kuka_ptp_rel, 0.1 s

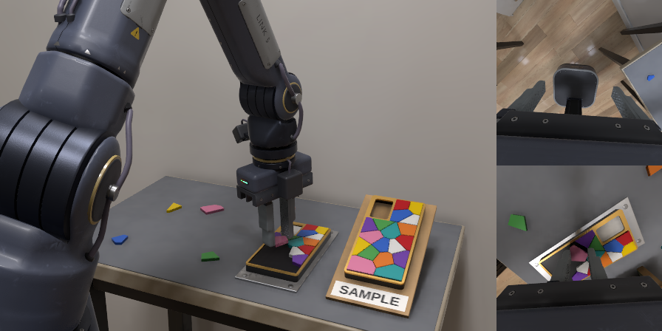R joints 29 22 -34 112 3 27 -77, 256 -531 38, 3 -8 -100, 27 -96 8, 27. L joints -39 35 -5 82 -14 75 39, 446 -7 251, 0 0 -100, 0 -100 0, 110. Torso joints 505. Base. Camera -485 -191 437, 88 -35 -33, -37 -93 0

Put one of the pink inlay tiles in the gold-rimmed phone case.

R: PTP_REL {A1 0.28, A2 0.31, A3 0.23, A4 -0.11, A5 0.21, A6 -0.21, A7 -0.16}
R: GRIP(21.5)
